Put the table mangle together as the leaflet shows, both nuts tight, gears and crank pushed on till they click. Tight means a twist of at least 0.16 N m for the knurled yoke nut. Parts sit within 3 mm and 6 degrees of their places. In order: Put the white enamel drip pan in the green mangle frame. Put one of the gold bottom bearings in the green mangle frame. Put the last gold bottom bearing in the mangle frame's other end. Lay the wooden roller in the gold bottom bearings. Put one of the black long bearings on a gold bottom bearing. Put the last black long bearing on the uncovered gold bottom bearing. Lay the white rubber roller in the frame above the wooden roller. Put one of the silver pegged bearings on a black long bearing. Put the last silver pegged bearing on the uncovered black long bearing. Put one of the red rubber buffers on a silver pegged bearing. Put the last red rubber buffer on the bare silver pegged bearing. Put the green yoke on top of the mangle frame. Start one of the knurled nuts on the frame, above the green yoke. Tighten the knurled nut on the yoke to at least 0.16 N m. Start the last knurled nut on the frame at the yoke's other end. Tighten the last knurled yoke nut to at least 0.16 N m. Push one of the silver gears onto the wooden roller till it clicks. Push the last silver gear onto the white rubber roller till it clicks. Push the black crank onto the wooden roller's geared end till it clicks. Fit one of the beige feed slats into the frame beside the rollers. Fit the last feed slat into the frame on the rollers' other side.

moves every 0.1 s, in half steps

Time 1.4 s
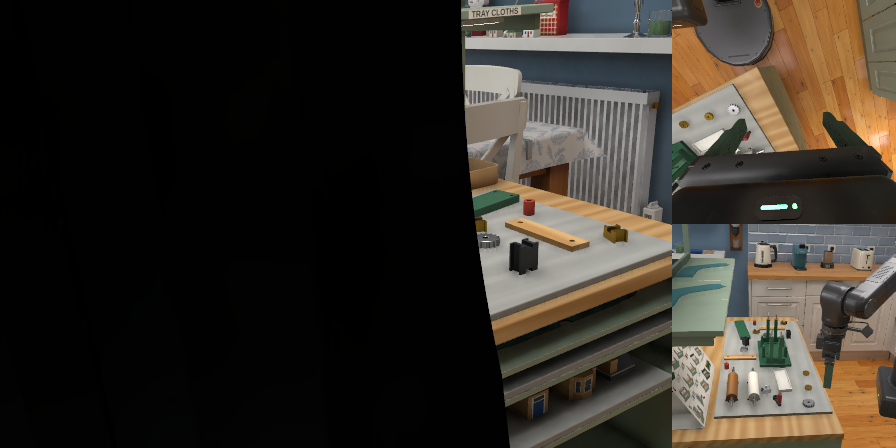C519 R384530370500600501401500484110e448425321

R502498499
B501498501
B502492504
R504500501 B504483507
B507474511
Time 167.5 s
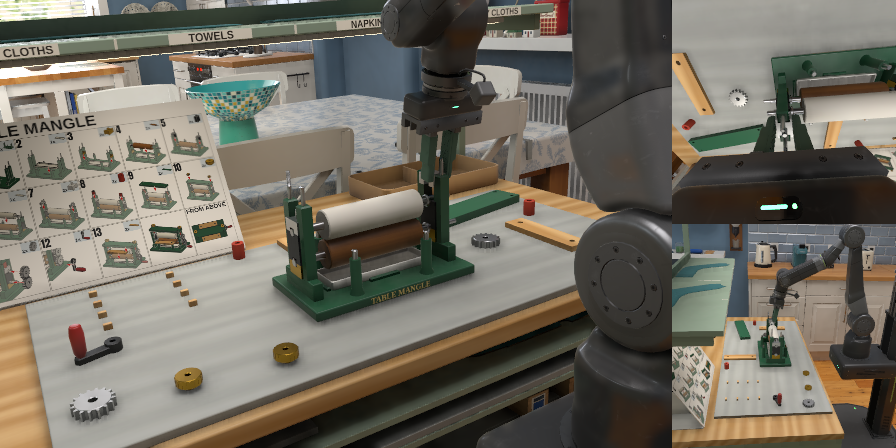C519 R538559478491598518412501452022e560449394

R501510497
R501510497
R499510498
R499510498
R499508498
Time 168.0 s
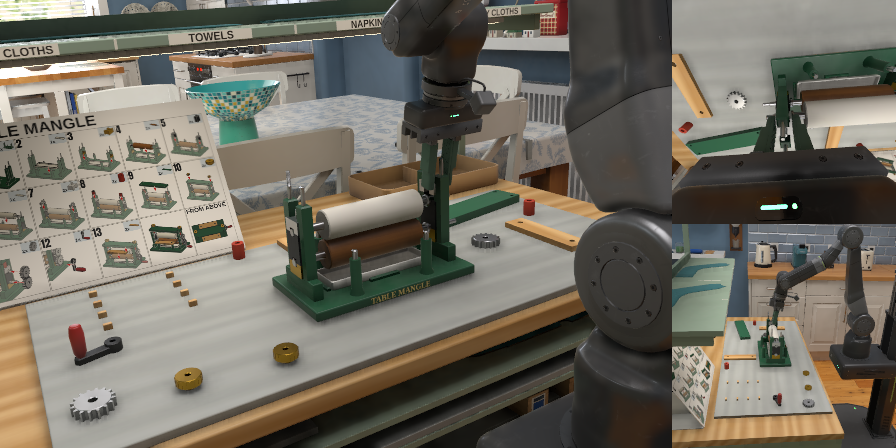C519 R538562478491598517412501452022e559449396

R500508500
R500508500
R501506497
R501506497
R500510500
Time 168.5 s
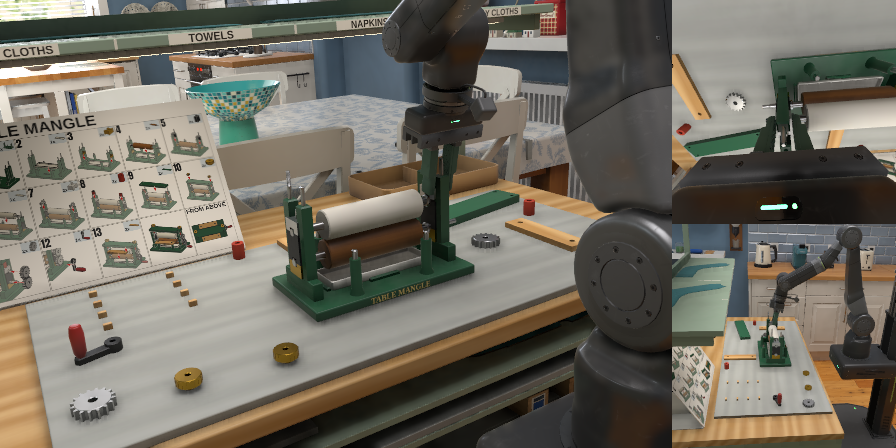C519 R538564478491598518412501452022e558449397

R500510500
R499508498
R500500500
hold
hold
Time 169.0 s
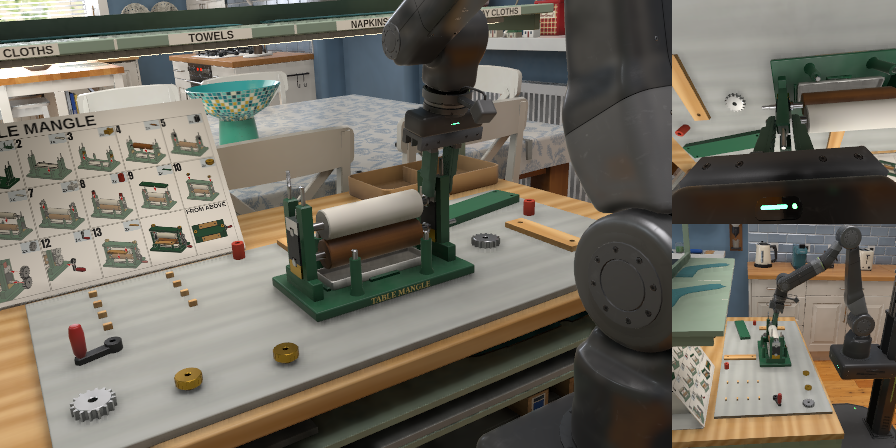C519 R538565478491598517412501452022e558450398

hold
hold
hold
R499500498500500500515
R499500498500500500510
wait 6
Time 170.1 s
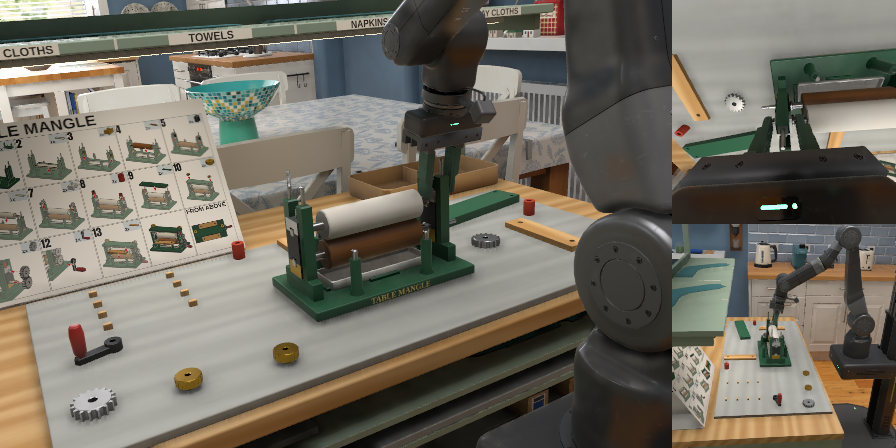C519 R538565478491598517412501452032e558450398

R500492500
R500482500
R501468497
R501456497
R504444499
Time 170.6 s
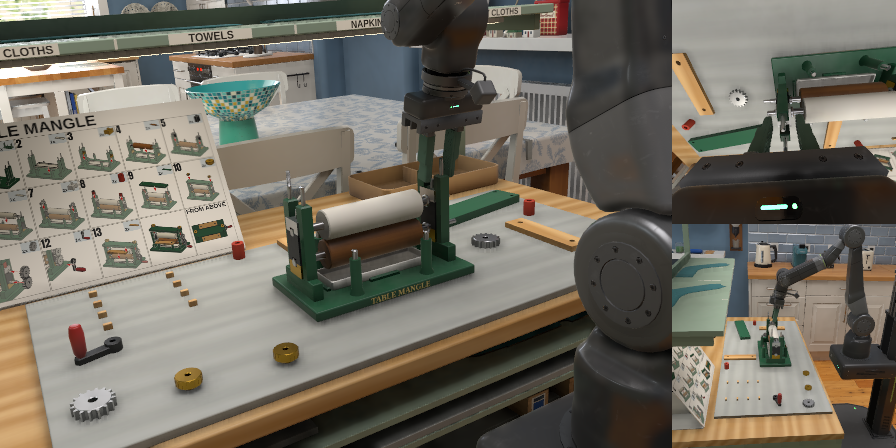C519 R538557478491598517412501452032e560448394

R508442504500500500504
R517448513497500499500
R530460525495500498500
R542474540495500498500
R553486551495500498500
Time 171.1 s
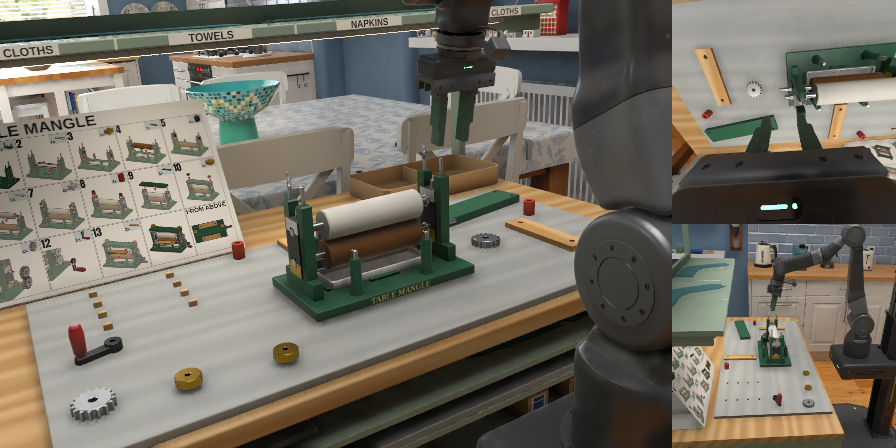C519 R545546485492599514412500452036e562448393

R558498560494500496500
R557510564494500496503
R559522564494500496500
R560528559494500496500
R557534558495500498500
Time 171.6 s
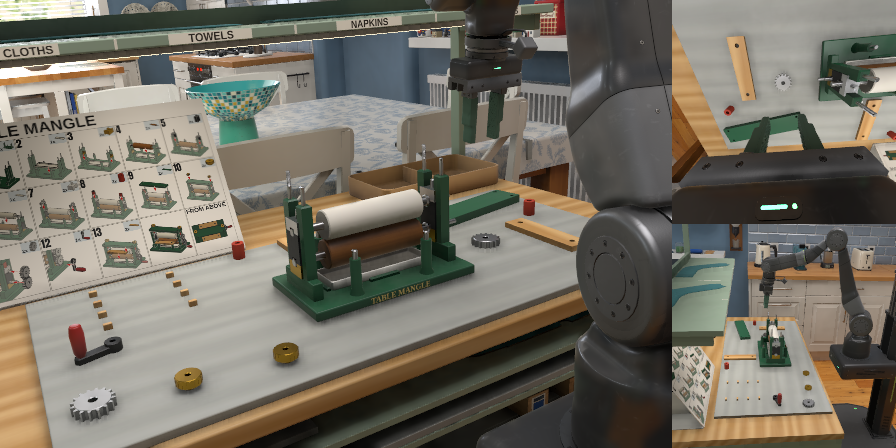C519 R561551502495600508413500451039e563454411

R555538557497500497500
R557540558497500497500
R559540557494500496505
R557540558
R553540558497500497500
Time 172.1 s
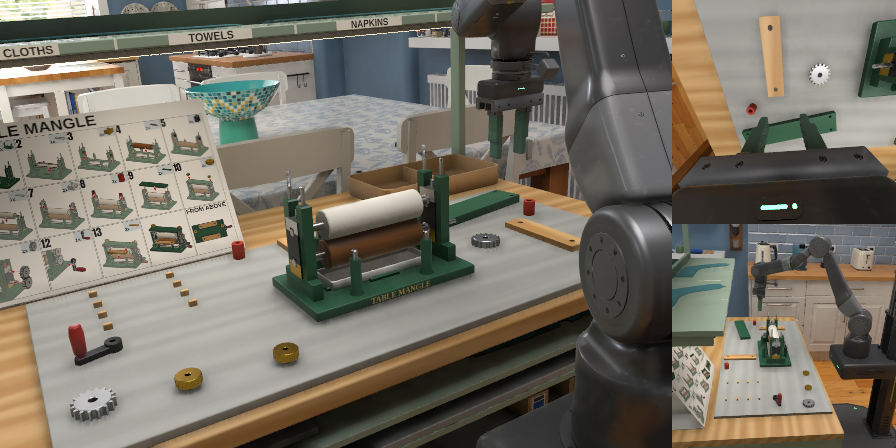C519 R577562518498600503413500451044e566464431

R553540551497500497497
R550542546497500497500
R542546540
R531550533499500498500
R522546526
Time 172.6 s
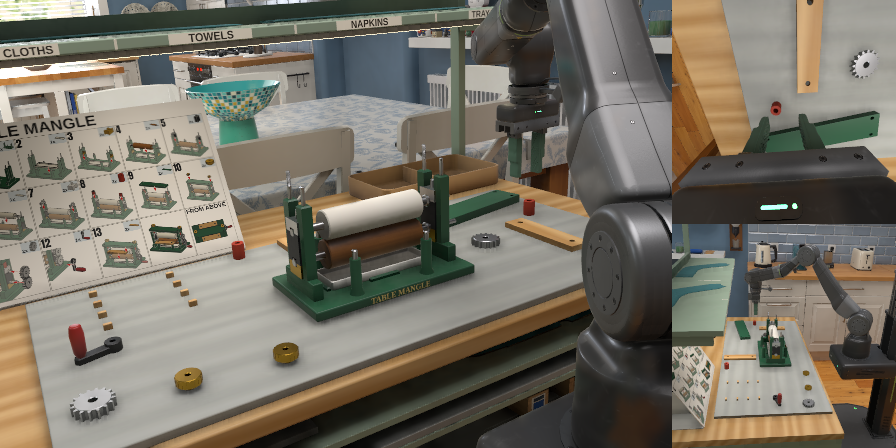C519 R588575530500600500413500451041e571476447

R518538519
R511524513
R507516508
hold
hold
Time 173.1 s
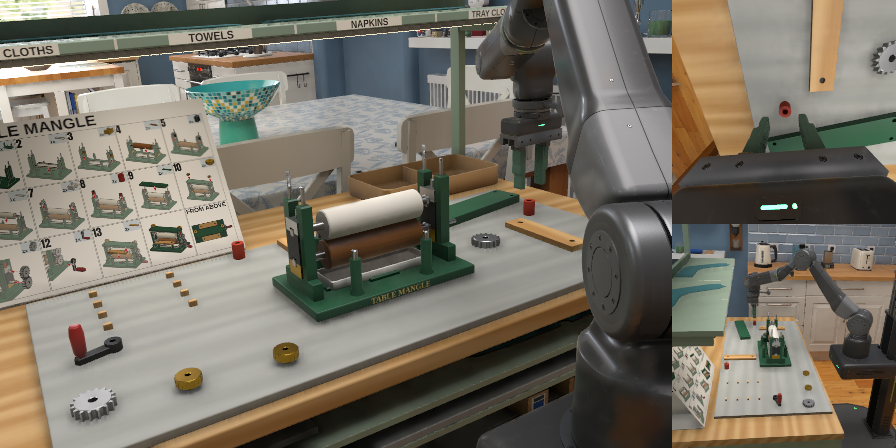C519 R591581533500600501413500451041e572482452

hold
R499498498
hold
hold
R499498496
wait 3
R497502497
R497506497500500500503
R499514496
R501520496500500500497
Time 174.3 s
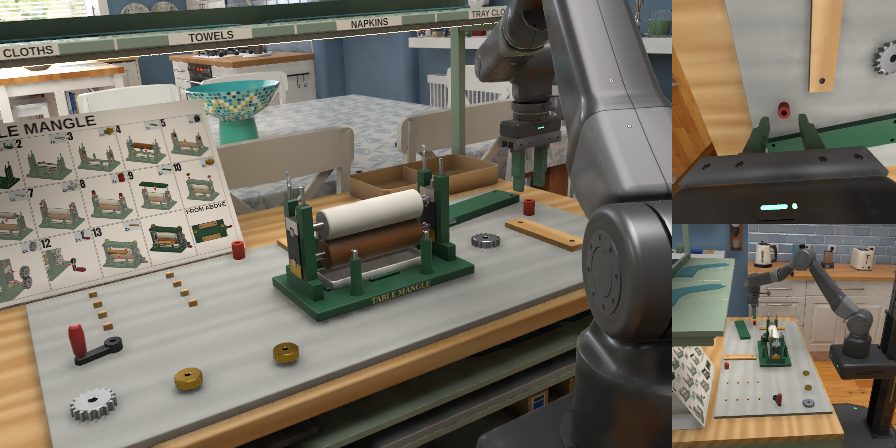C519 R590583533500600500413500451045e572482452

R501526497
R501528497500500500492
R499526496
R499522496
R499516498
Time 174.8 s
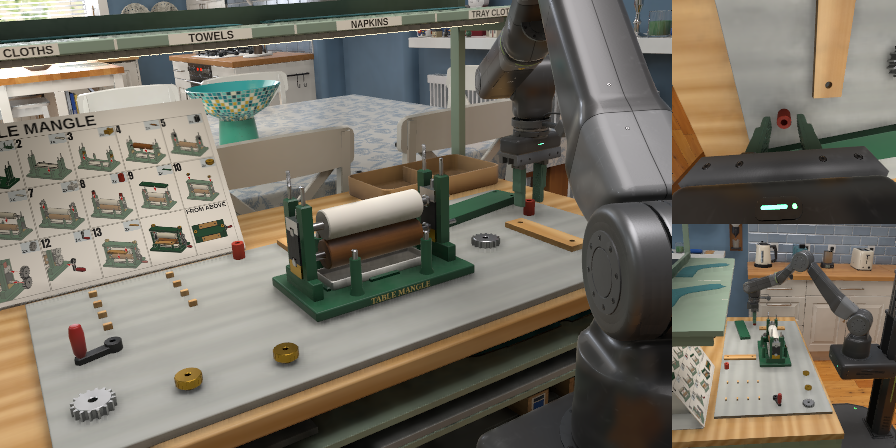C519 R590590533500600500413500451036e572485455

R499510498
hold
hold
hold
R499498498502500499494
hold
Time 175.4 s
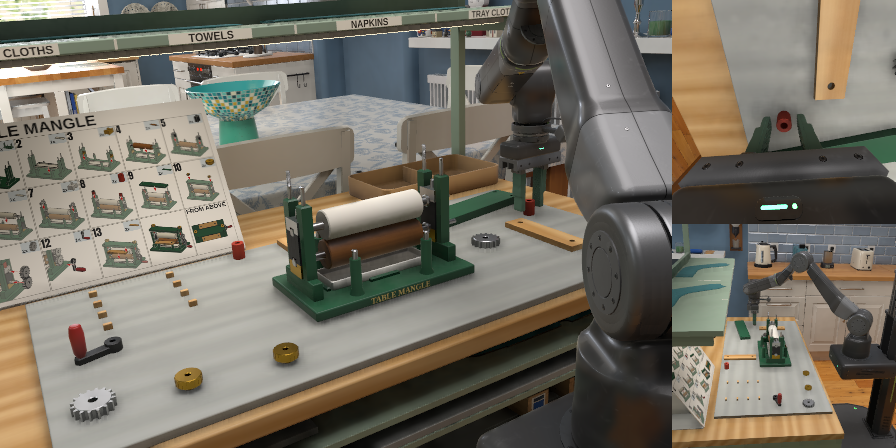C519 R590592533500600501413500451036e572485455

hold
hold
R499498496500500500494
hold
R499498498500500500494
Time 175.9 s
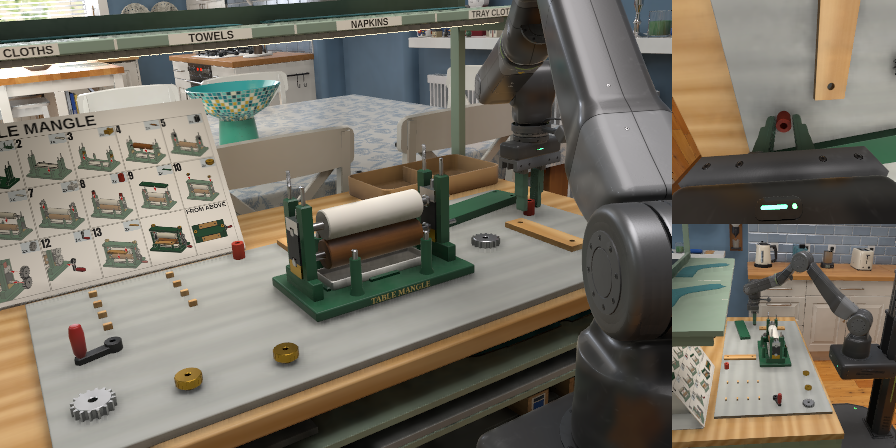C519 R590592533500600501413500451024e572485455

hold
R499498498500500500494
hold
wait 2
R499488498
R499476496
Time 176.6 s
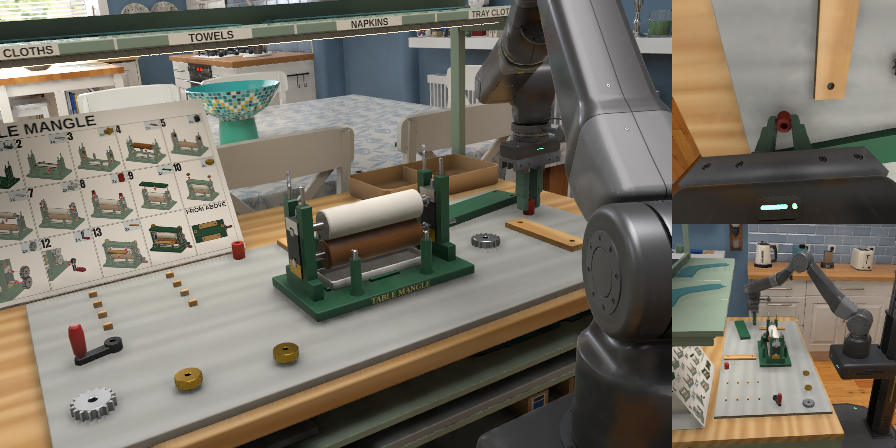C519 R590591533500600501413500451020e572485455

R495458491
R488446483
R475436473
R463434462
R454436455
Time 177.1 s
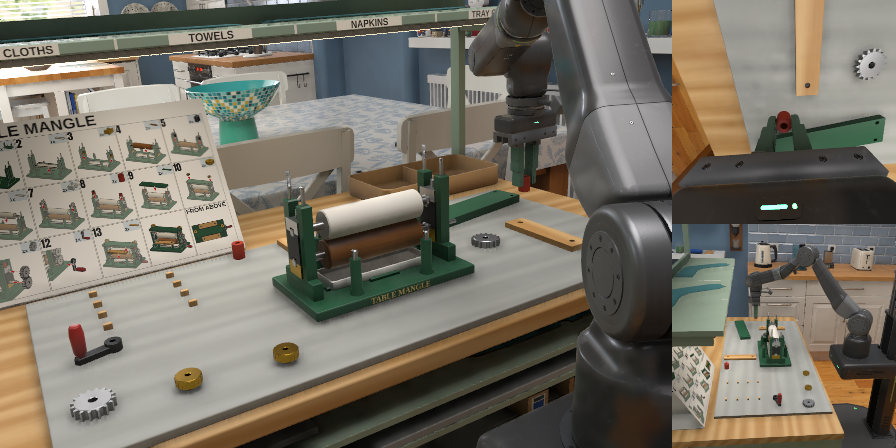C519 R585577528500600501413500451020e570476446

R452442449
R451442446
R450440444
R449442442
R447446442
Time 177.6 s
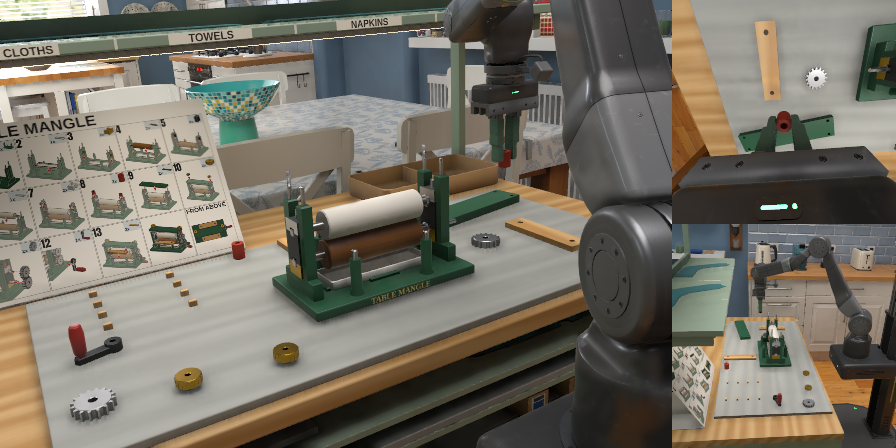C519 R572561513500600501413501451020e564463430

R448444444
R448442444
R448446444
R449450446
R449458448
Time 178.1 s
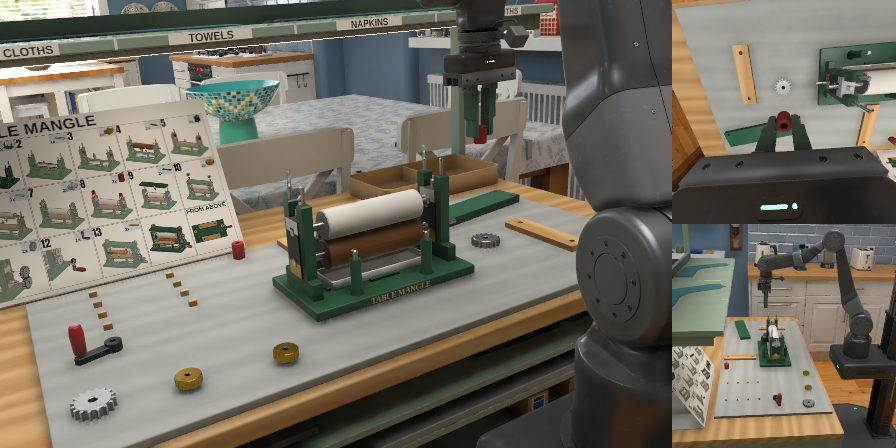C519 R558547499500600501413501451020e561454413

R449466448
R449476448
R449484448
R451490452
R455496457
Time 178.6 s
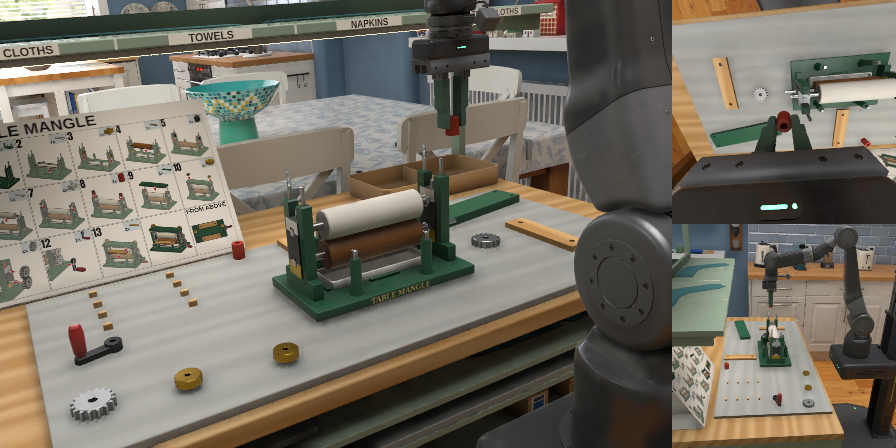C519 R544541486500600501413501451020e559450400

R462504467
R468508476
R477516485
R487522492
R497528497
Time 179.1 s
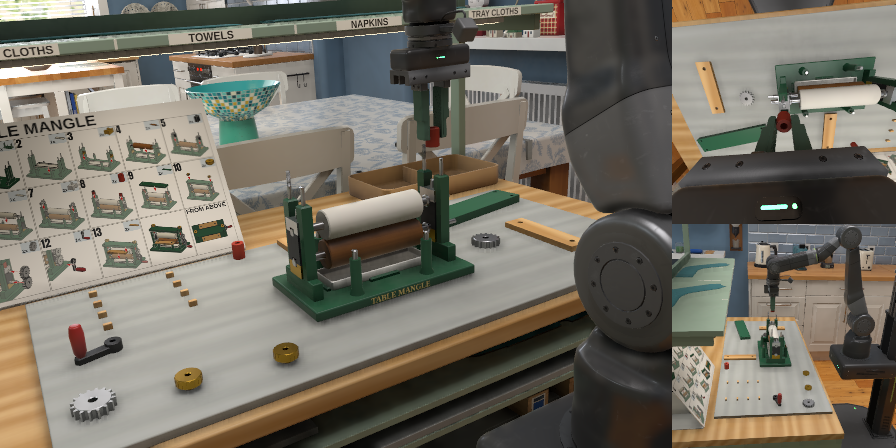C519 R537545480500600501413500451020e558450398

R501530497
R501530497
R499528498
R501526497
R504524499
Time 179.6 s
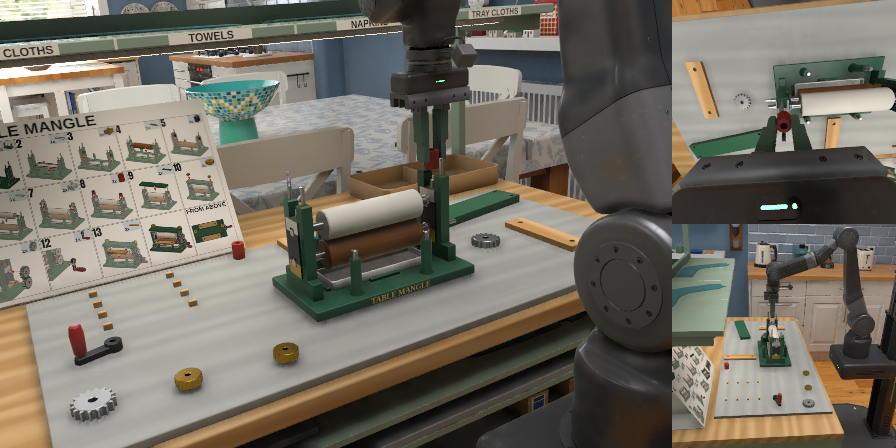C519 R537553480500600501413500451020e556451401

R504516499
R502510499
hold
hold
hold
hold
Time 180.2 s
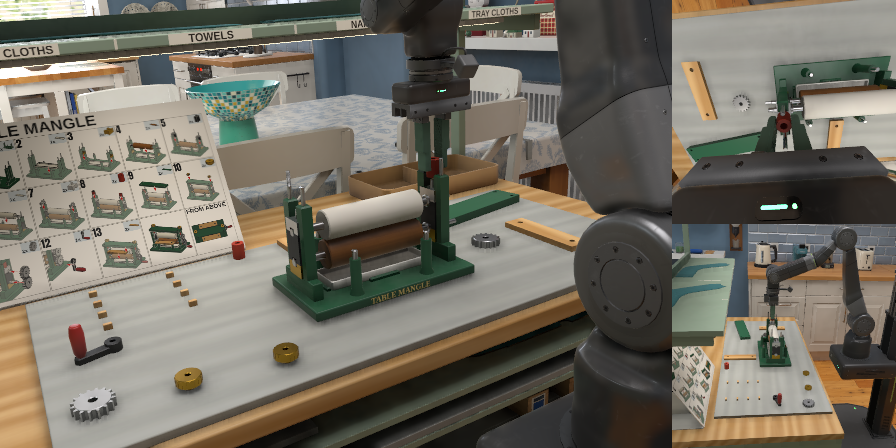C519 R537556480500600501413500451020e556451402

R500502500
R498504501
hold
R500502500
R500504500
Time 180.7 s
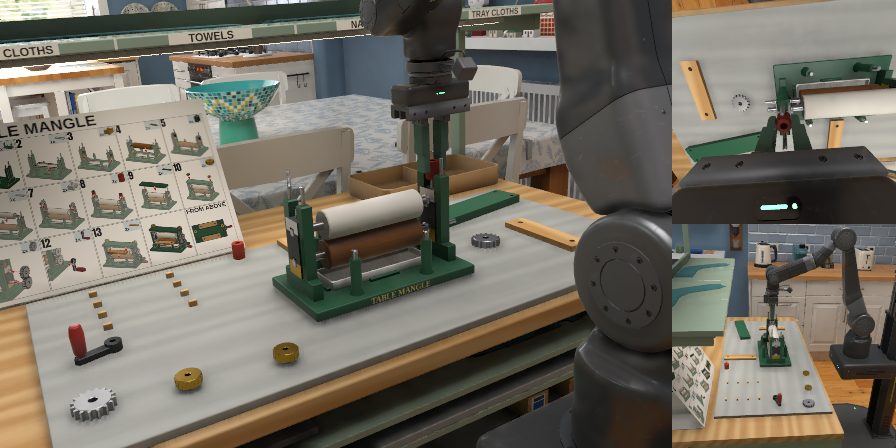C519 R537557480500600501413500451020e556451403

R500504500
R499504498
R501504497
R501506497
R502506499
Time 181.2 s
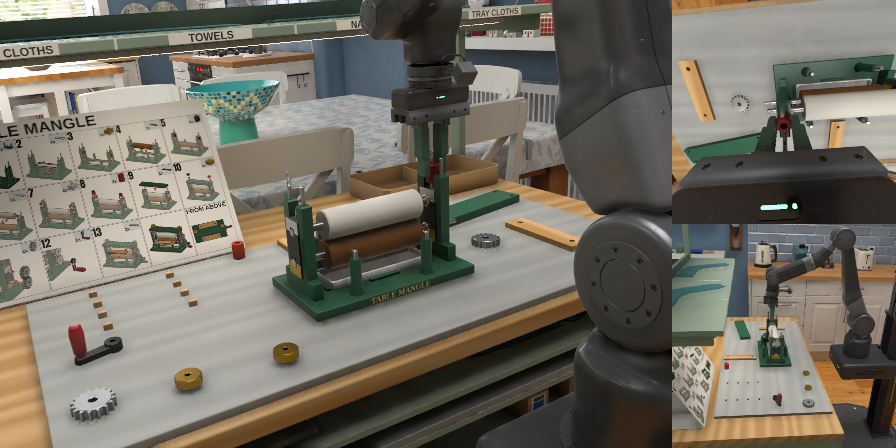C519 R537558480500600501413500451020e555452403

R501504497
R501504497
R499504498
R500504500
R502504499
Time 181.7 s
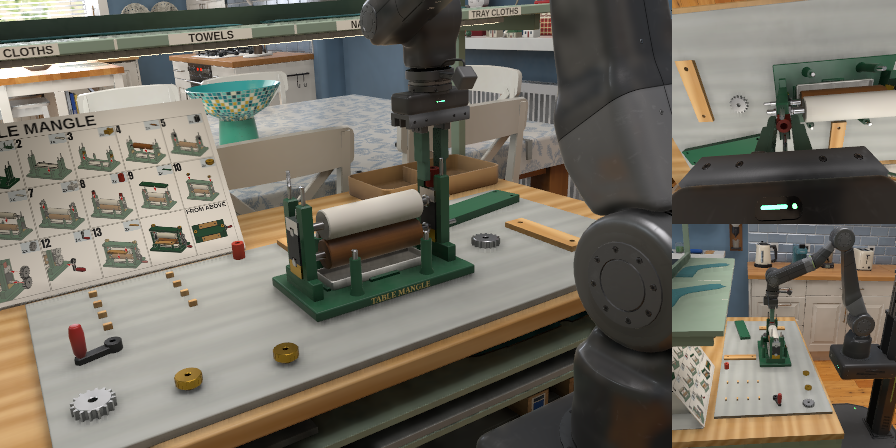C519 R537560481500600501413500451020e555452404

R502504499
R499504498
R499504496
R501506496
hold
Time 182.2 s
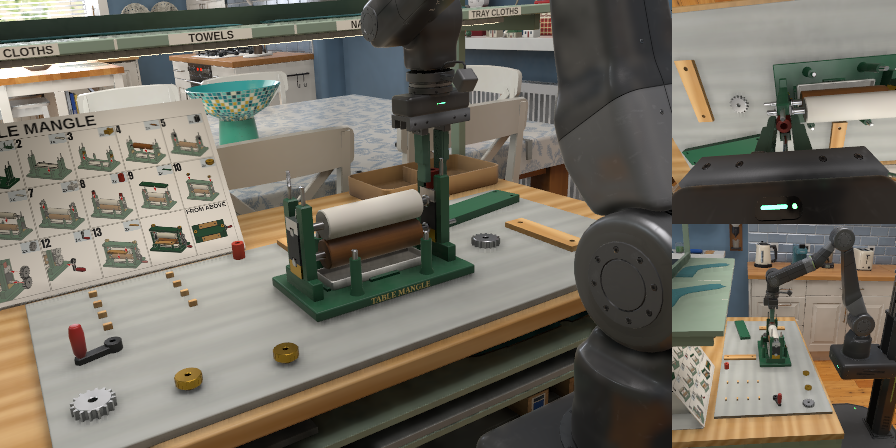C519 R537560481500600501413500451020e555452404

R499500498
hold
hold
R501500497
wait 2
R501500497500500500514
R501500496500500500512
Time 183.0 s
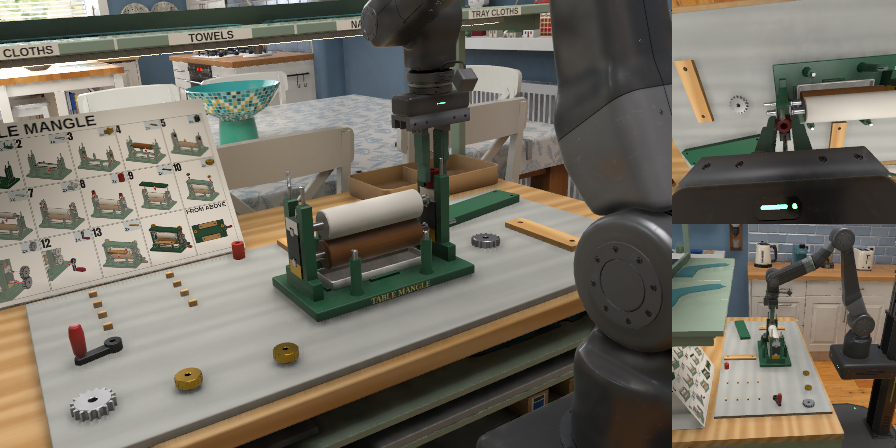C519 R537560480500600501413500451020e555452404

hold
hold
hold
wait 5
R502498499
hold
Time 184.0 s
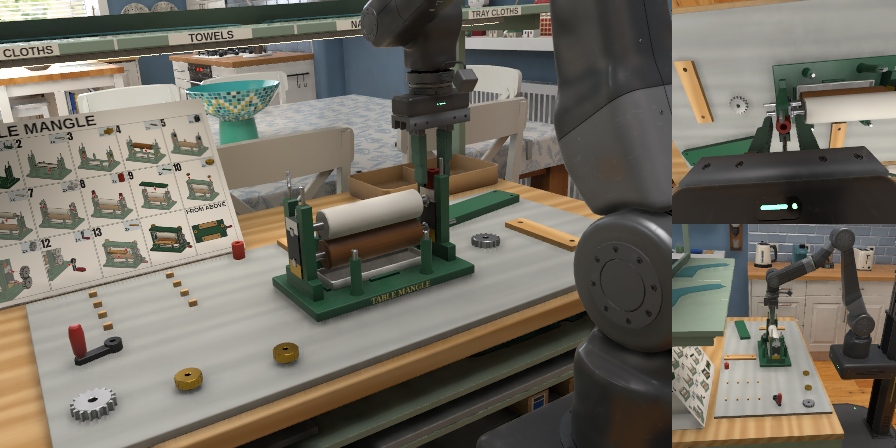C519 R537560480500600501413500451032e555452404

hold
hold
R500492500
R499484498
R499470498
R497458499
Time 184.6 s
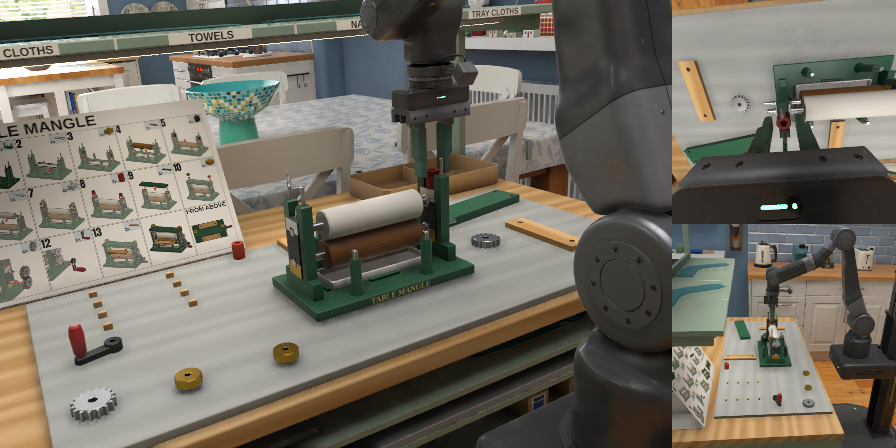C519 R537557480500600501413500451032e556451403

R489450500
R481452500500500500505
R464464507
R445482513
R428498518
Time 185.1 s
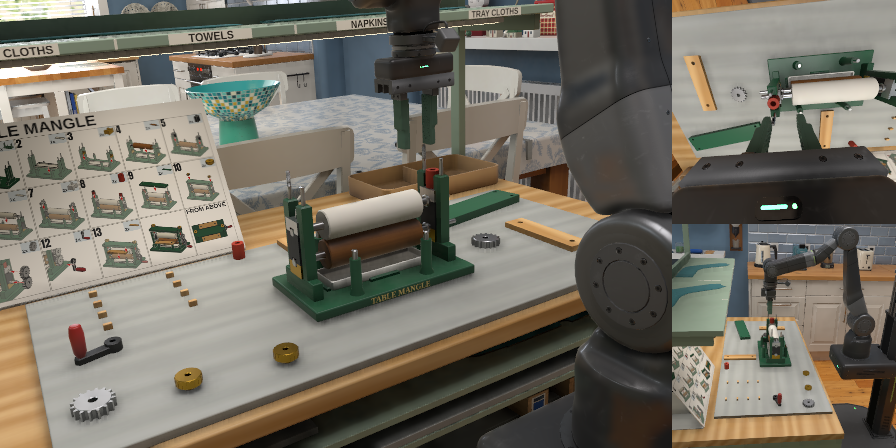C519 R529547482500600501413501451037e554451401

R418512515
R419522512
R425530510
R431542508
R434554505501500502503
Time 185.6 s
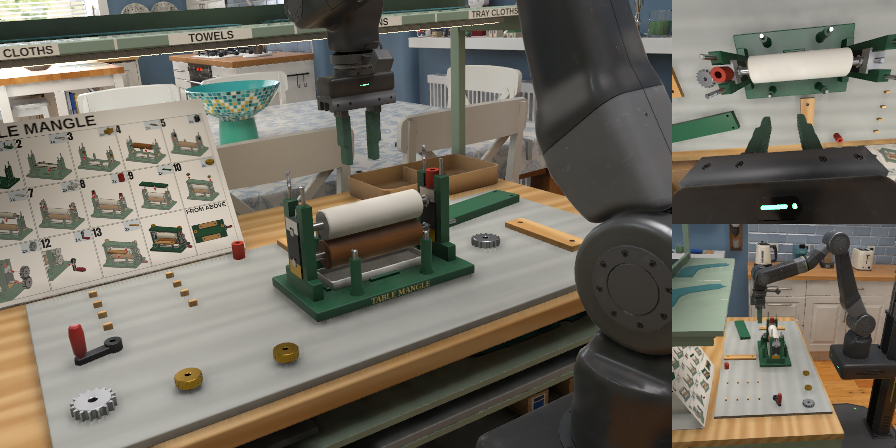C519 R508554486500600501413501451037e543456409

R436560504
R436560504500500500504
R437558503
R439558501
R436554506
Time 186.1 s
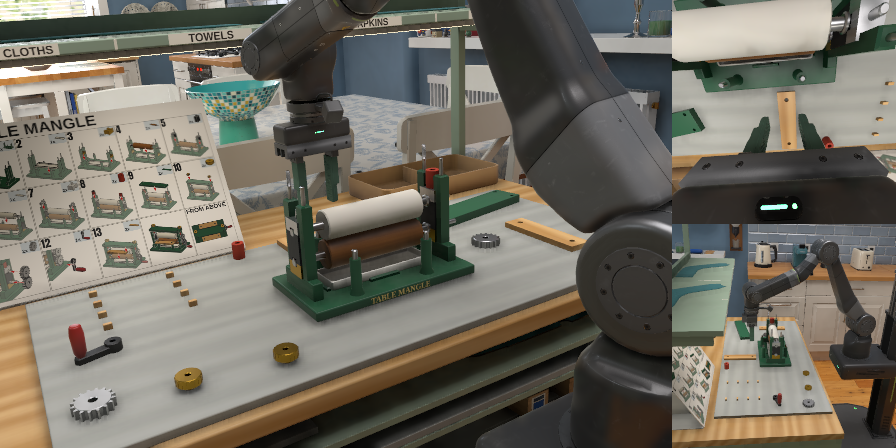C519 R491570487501600500413501451041e530465418

R432548512
R434536517
R437524521
R437512525
R436506528
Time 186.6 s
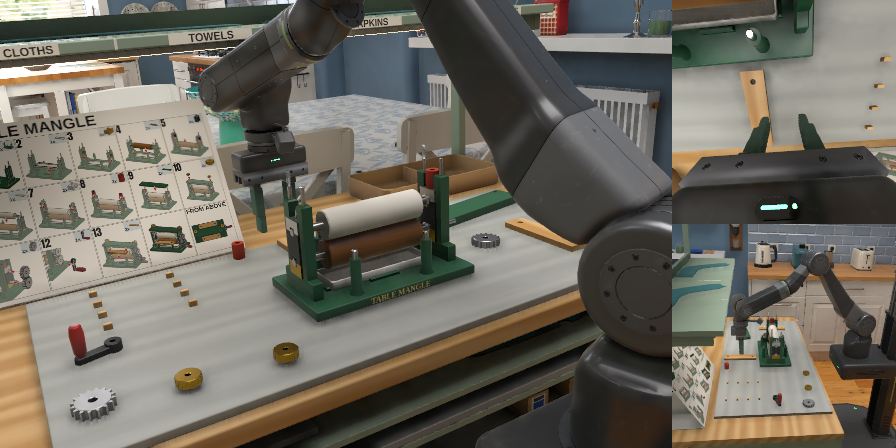C519 R473579492501600500413501451041e517476424

R434506530
R438510529
R447512525
R459512521
R475508513
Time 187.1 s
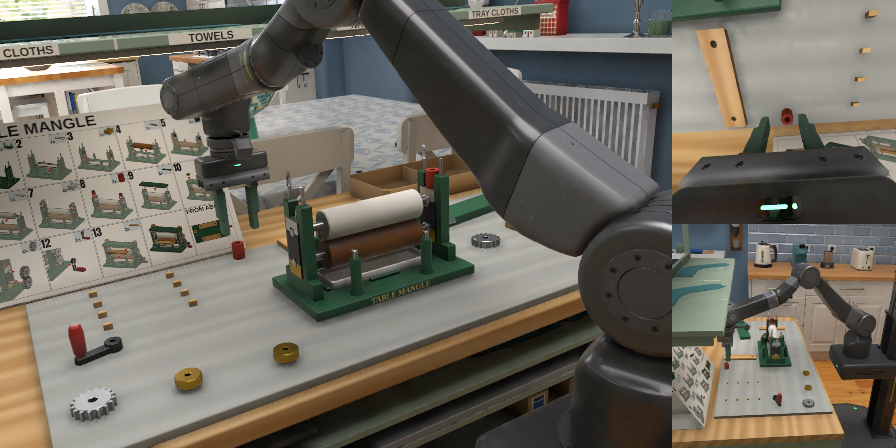C519 R457582500501600500413501451041e507489430

R488506507
hold
hold
hold
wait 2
R504498501
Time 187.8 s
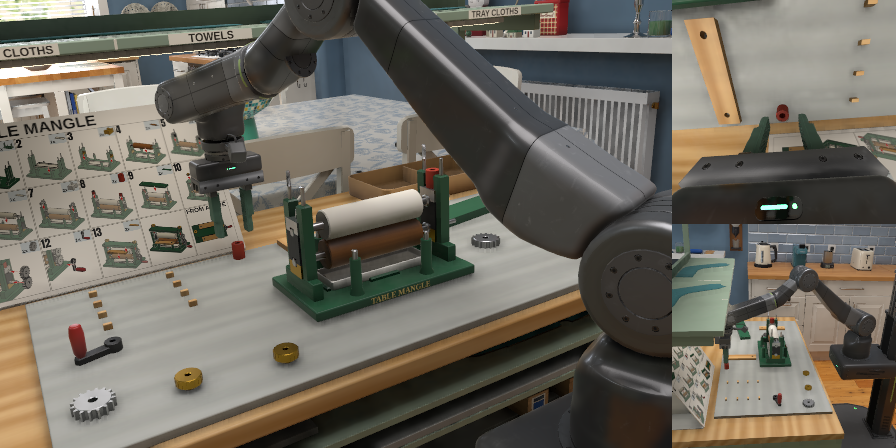C519 R455583500500600501413501451041e506491431

hold
hold
hold
R502502499
R502506499500500500497
R504516501
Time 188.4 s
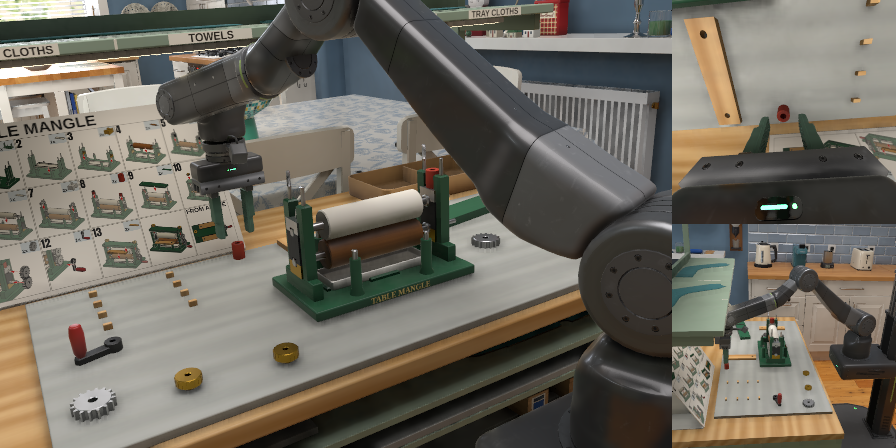C519 R455584501500600501413501451041e506491431

R504524501501500502494
R502528499501500502504
R502526499
R502520499
R502510499
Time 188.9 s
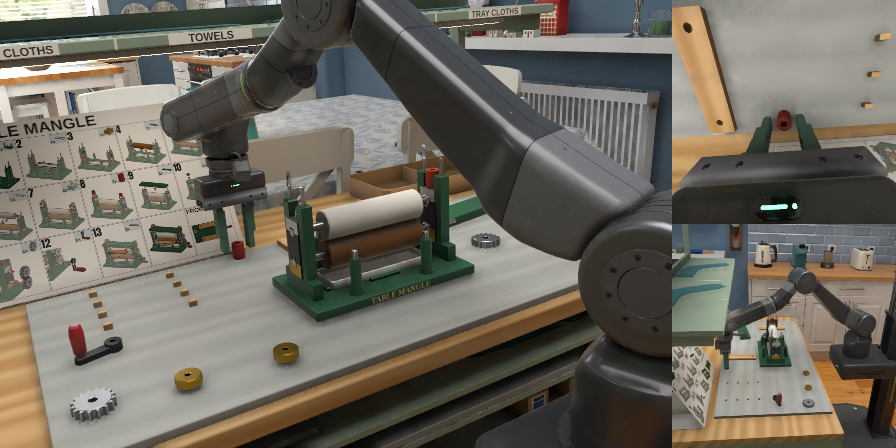C519 R456591501500600501413500451035e505494432

R502502499
hold
R502498499500500500503
hold
hold
R502498499500500500496
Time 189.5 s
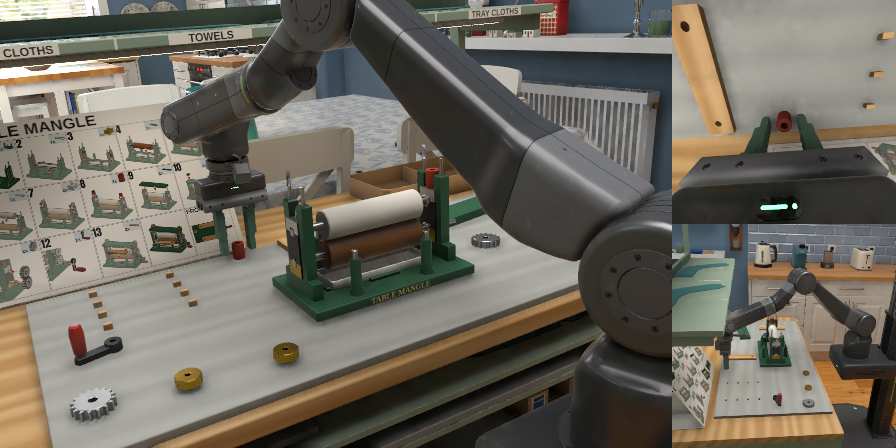C519 R456591501500600501413500451038e505494433

hold
hold
R502498499500500500504
R502498499500500500504
R502498499500500500504
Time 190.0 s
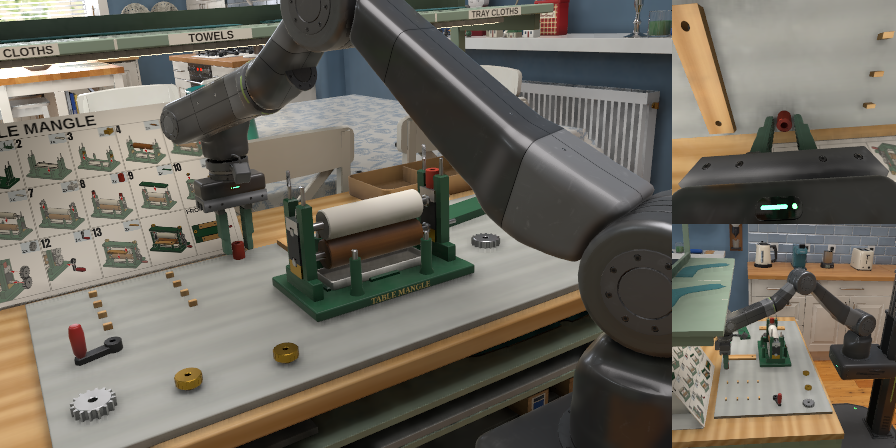C519 R456591501500600501413500451026e505494433

R501498497500500500504
R501498497500500500504
R502498499500500500504
R502498499500500500504
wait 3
R504494499
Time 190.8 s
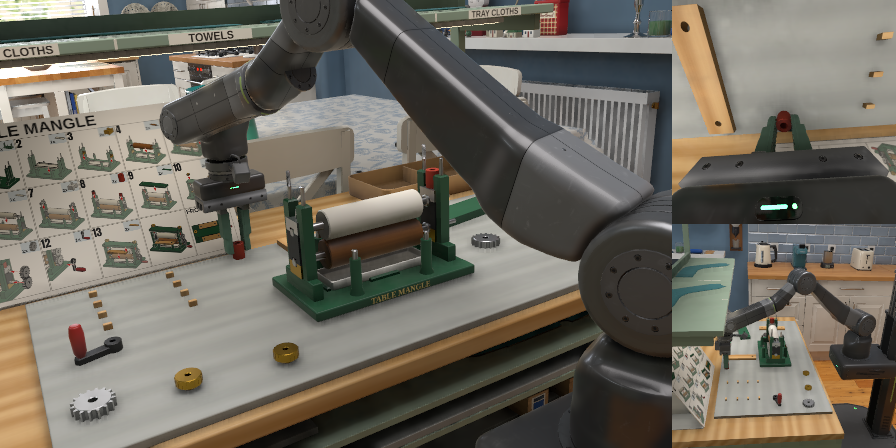C519 R456591501500600501413500451020e505494433

R505488496
R507478491
R511470483
R519466470
R528468454
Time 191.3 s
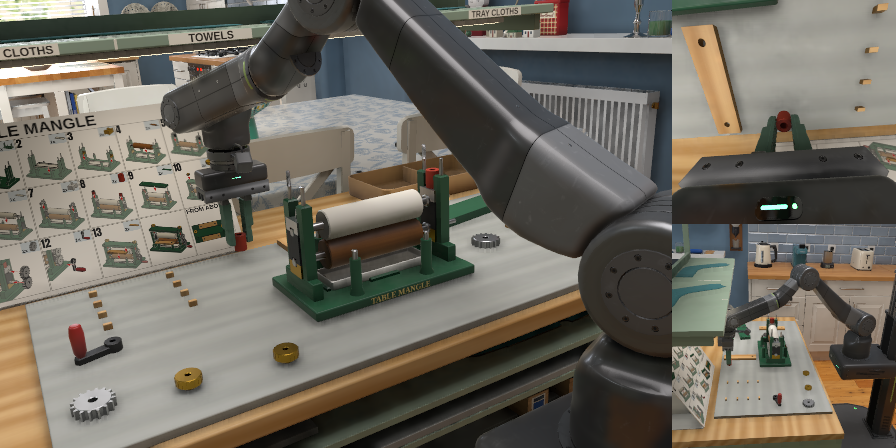C519 R458586497500600501413500451020e508488429

R538468440
R544468433
R543460436
R537450444
R532436454
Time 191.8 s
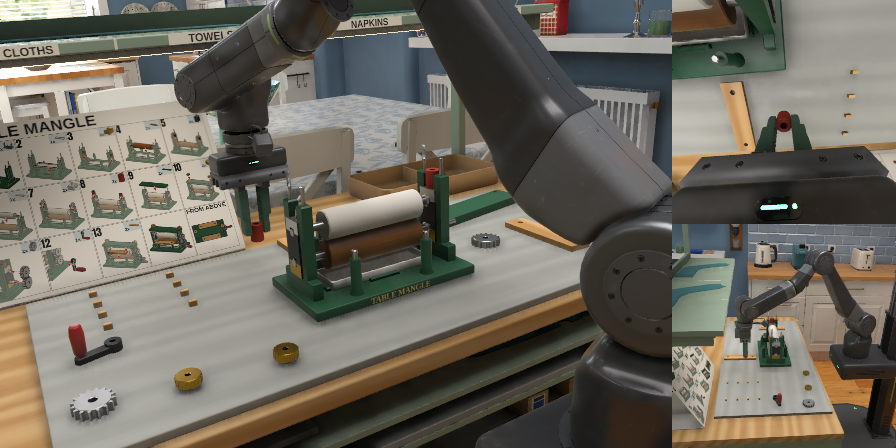C519 R468576481500600501413500451020e517472417

R528426460
R524418466
R523414468
R525414470
R529416468
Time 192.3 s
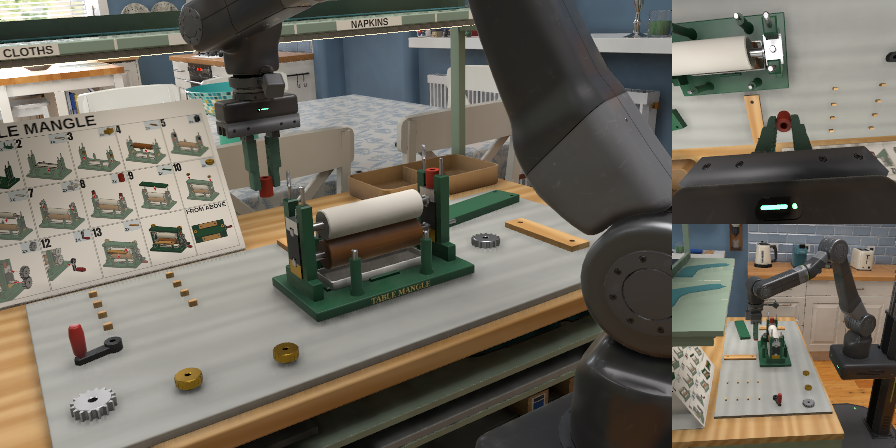C519 R474554472500600501413500451020e529460406

R531424468
R529438464
R530458459
R530474455
R529486456
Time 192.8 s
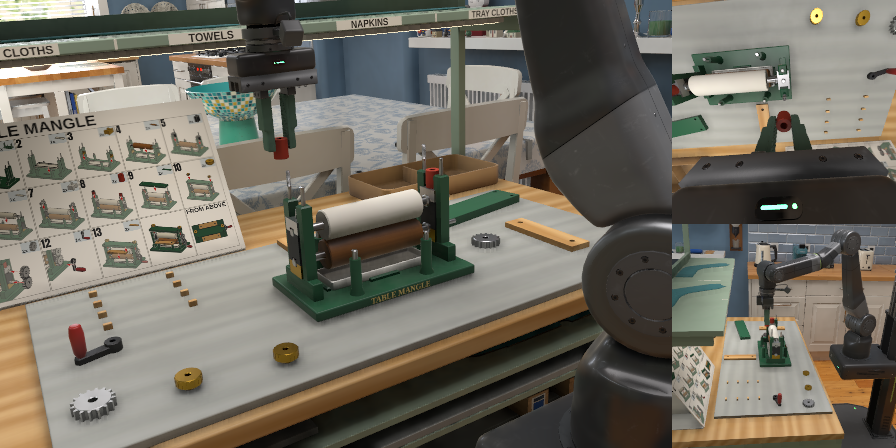C519 R482540462500600501413500451020e540453396

R524496460
R518506468
R515514476
R509520484
R504524488
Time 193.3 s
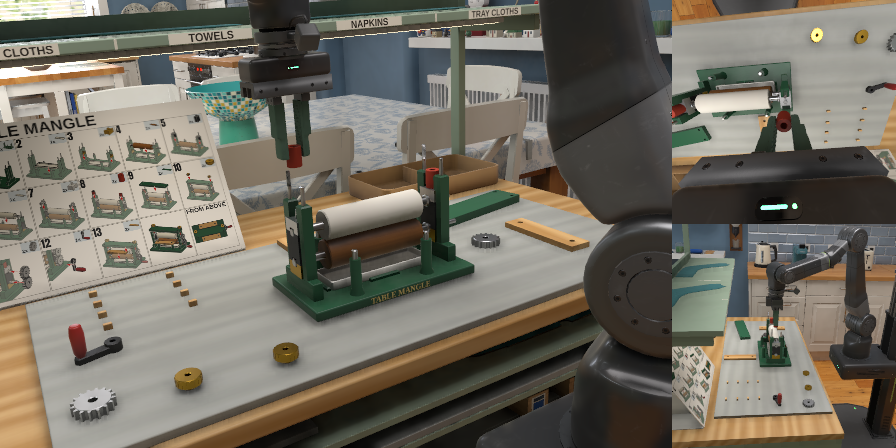C519 R487543454500600501413500451020e544450391

R502528495
R502532499
R502532499
R501530497
R499528498
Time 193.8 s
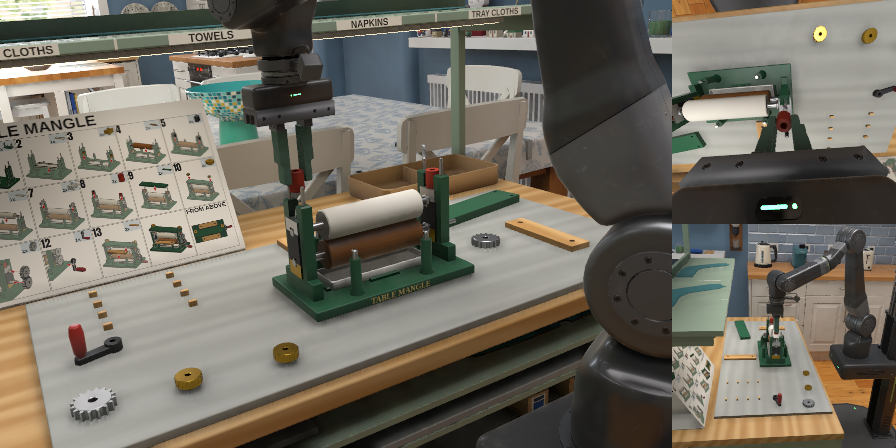C519 R487551454500600501413500451020e542451392

R501524497
R501516497
R501508497
hold
R502500499
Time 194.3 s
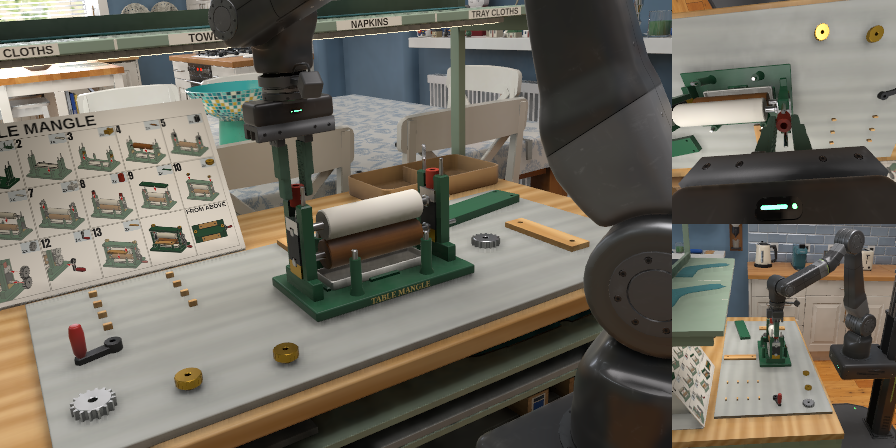C519 R486555453500600501413500451020e541452393

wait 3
R501500497
R501502497
R501504497
R502504499
R504504499
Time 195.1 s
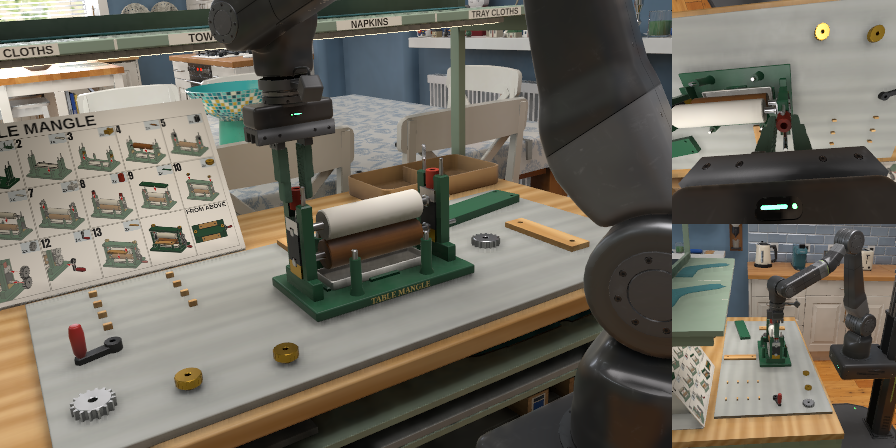C519 R486556453500600501413500451020e540452393

R504504499
R502504499
R500504500
R500506500
R502508499
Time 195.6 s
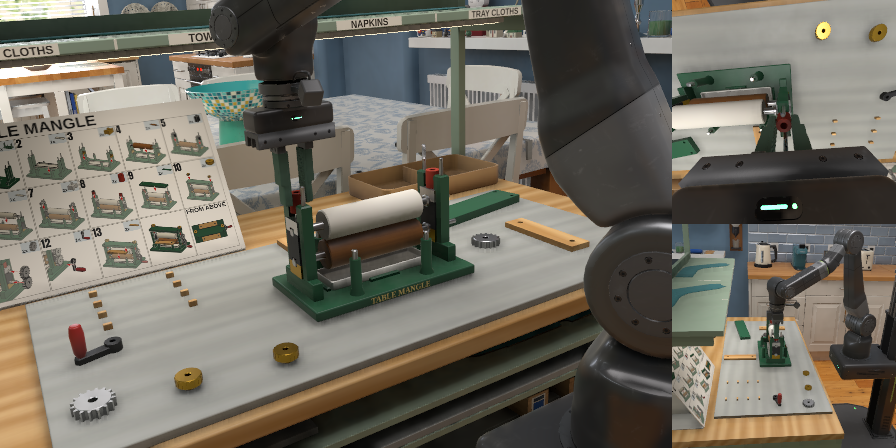C519 R486558453500600501413500451020e540453394

hold
R504502499
R502504499
R502504499
R502504499
